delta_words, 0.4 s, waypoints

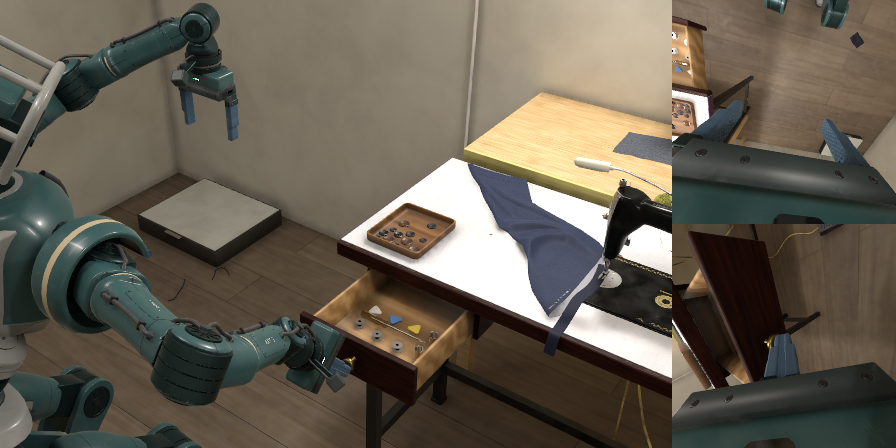R -2 1012 1087, 47 74 47, -46 67 -59, 0. L -257 700 1455, 0 100 0, -79 0 61, 110. Camera 1045, -1 54 84, 100 1 0

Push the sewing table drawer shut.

R right 35 up 1 away 43 tipaway 0 L right 0
